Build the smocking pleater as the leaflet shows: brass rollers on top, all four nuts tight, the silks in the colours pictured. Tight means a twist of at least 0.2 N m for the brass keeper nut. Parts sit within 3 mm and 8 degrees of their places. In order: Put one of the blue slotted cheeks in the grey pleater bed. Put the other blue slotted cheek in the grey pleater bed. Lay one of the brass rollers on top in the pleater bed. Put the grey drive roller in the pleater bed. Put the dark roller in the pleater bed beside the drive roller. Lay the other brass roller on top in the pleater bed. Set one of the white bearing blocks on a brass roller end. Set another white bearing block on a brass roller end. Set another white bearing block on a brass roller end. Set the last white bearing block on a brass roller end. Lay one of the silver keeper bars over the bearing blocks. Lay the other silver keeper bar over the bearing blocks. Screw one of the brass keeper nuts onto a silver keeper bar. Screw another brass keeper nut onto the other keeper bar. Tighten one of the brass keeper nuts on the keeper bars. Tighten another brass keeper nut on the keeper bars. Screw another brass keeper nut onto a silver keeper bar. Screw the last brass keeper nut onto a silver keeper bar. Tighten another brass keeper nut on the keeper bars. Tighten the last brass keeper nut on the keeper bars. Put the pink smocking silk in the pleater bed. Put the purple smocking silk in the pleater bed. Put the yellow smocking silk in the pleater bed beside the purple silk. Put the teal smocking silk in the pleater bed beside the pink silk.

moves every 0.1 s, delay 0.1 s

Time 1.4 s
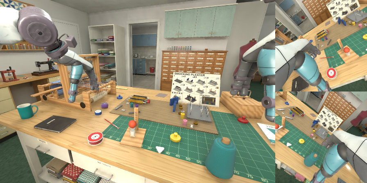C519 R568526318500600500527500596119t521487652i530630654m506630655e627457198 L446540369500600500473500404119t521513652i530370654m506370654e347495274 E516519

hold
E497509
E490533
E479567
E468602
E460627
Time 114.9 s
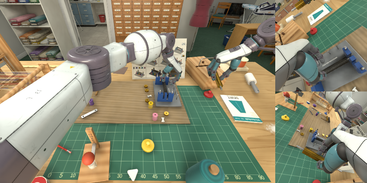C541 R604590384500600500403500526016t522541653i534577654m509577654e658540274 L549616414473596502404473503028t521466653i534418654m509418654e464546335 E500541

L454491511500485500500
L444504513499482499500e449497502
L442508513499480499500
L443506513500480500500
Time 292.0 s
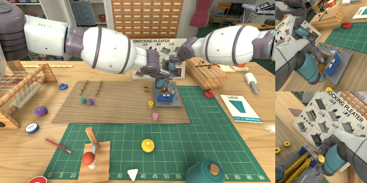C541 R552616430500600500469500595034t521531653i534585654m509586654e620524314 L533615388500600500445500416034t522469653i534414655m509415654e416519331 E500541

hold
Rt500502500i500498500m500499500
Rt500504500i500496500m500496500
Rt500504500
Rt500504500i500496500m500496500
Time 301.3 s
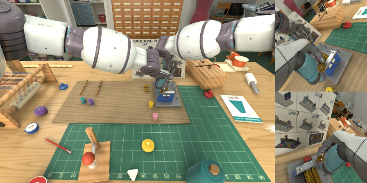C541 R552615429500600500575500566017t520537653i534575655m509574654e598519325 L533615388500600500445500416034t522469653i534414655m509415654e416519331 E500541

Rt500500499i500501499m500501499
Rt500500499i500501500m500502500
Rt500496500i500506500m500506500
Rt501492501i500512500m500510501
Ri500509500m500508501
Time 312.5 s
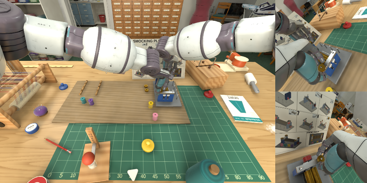C541 R552615429500600501575500566015t517539652i535573654m508574654e598519325 L533615388500600500445500416034t522469653i534414655m509415654e416519331 E500541

hold
R500500500t500500499i500501500m500501500
Ri500501500m500501500
Rt501497500i500504500m500504500
Rt503493500i500511499m500510499
Rt504492501i499509500m500511500
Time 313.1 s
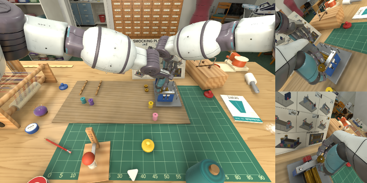C541 R552615429500600500575500566021t517535652i535576655m509577654e598519325 L533615388500600500445500416034t522469653i534414655m509415654e416519331 E500541

Rt503496500m500506500
Rt502500501
hold
R500499500500498500500
R500497500500491500500e508494495
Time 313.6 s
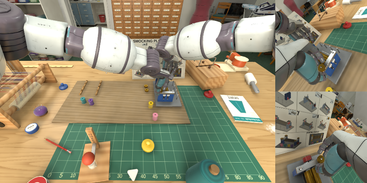C541 R552615429500600500575500566036t521530653i534585655m509586654e598519325 L533615388500600500445500416034t522469653i534414655m509415654e416519331 E500541

R500496500500480500500t500501500
R501497500500468500500
R501500499500460501500e536500482
R501500499500456501500
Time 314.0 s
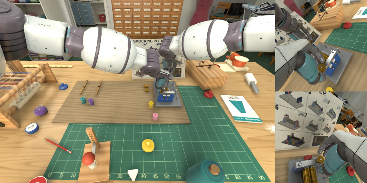C541 R552614430501600500556500583035t521531653i534585655m509586654e605518322 L533615388501600500445500416034t522469653i534414655m509415654e416519331 E500541

R500499500500457501500e532504482
R501500500500461501500
R500500500500464502500
R500502500500472502500e515511492
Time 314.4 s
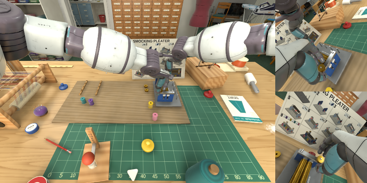C541 R552614429501600500502500600034t521531653i534585655m509586654e616519316 L533615388500600500445500416034t522469653i534414655m509415654e416519331 E500541

R501504501500480502500
R500504501500488501500
R500503500500493501500
R499499500500496501500
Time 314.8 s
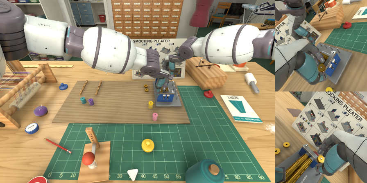C541 R552615429500600500472500596034t521531653i534585655m509586654e620524314 L533615388500600500445500416034t522469653i534414655m509415654e416519331 E500541

hold
hold
Rt500502500
Rt500505500i500496500m500497500
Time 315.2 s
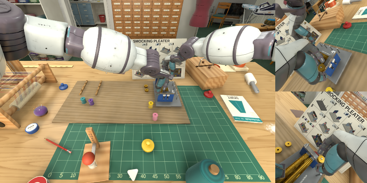C541 R552615429500600500468500595034t521531653i534585655m509586654e621525314 L533615388500600500445500416034t522469653i534414655m509415654e416519331 E500541

Rt500506500i500495500m500496500
Rt500505500i500495500m500496500
Rt500505500i500495500m500496500
Rt500500499i500495500m500496500
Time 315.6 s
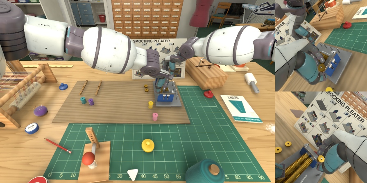C541 R552615429500600499468500595025t521536654i534580655m509582654e621525314 L533615388500600500445500416034t522469653i534414655m509415654e416519331 E500541

Ri500495500m500496500
Ri499499500m500496501
Rm500496500
R500501500500508500500t500499500m500495500
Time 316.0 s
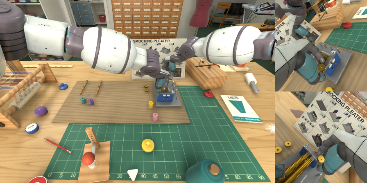C541 R552615429500600500468500595021t521535653i534577655m509577655e621525314 L533615388500600500445500416034t522469653i534414655m509415654e416519331 E500541

R500501499500518500500m500498500
R499500499500525499500t501507499i500495499m500496499e487484506
R499499500500528499500t502518495i499490497m500492496
R499499500500529499500t503528491i498486495m499486493
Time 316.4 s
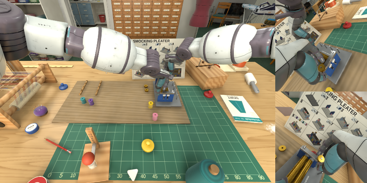C541 R552616429499600499492501600019t521537653i534576655m509576655e618521315 L533615388500600500445500416034t522469653i534414655m509415654e416519331 E500541

R499499500501529499500i498487495e482491509
R499499500501528499500t504526491i498486495m499487494
R500499500500528499500t506525492
R500499500499528499500t508525492i497488496e475497513
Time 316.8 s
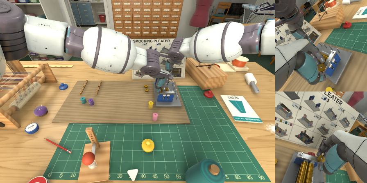C541 R552616429499600500531500595014t517539652i535573654m508574654e612518318 L533615388500600500445500416034t522469653i534414655m509415654e416519331 E500541

R500499500500529499500
R500499500500529499500
R501499500500528499500e472500513
R501499500499520499500t510525491
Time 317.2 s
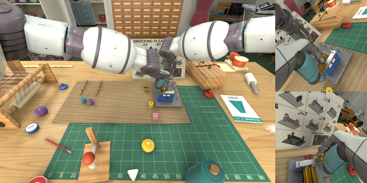C541 R552616429499600500565500576014t517540652i534573654m508574654e603518323 L533615388500600500445500416034t522469653i534414655m509415654e416519331 E500541

R501499500500510499500
hold
hold
Rt512526491i497488495m500486494
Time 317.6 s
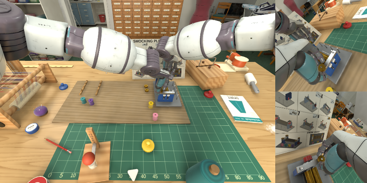C541 R552616429500600501575500567014t517540652i534573654m508574654e598518325 L533615388501600500445500416034t522469653i534414655m509415654e416519331 E500541

Rt508517495i498492497m500491496
Rt502504499i499498499m500498499
Rt499500500i500501500m499500500
Rt500499500m499500500
Ri500501500m500501500
Rt501500500
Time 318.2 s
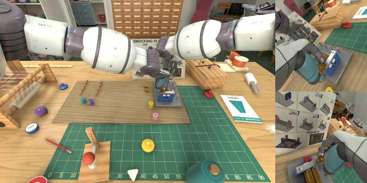C541 R552615429500600500575500566018t516537652i535575654m508575655e598518325 L533615388501600500445500416034t522469653i534414655m509415654e416519331 E500541

Rt500498500i499503500m500504500
Rt502493500i500509500m500508500
Rt504492500i500511500m500508500
Rt504495501i499508500
